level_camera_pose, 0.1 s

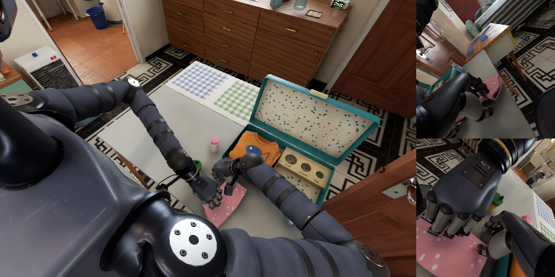R 56 720 298, 10 99 -8, -80 13 59, 31, tips 15 24 124, 21 70 125, 4 70 125, -12 70 121, -27 72 110. L -10 723 213, 10 99 -7, -80 12 59, 32, tips 15 -23 125, 21 -69 125, 4 -70 126, -13 -70 122, -28 -73 109. Base. Camera 765, -1 82 58, 100 1 0
R514680324510599492420513559031t500500500i500500500m500500500r500500500l500500500 L497681303510599493420512559032t500500500i500500500m500500500r500500500l500500500 B500500500

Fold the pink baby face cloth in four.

R514674325506600495422508561033i500501500r500502500 L496676304506600496419508558033t500501500i499497500m501501499r500499500l500499500
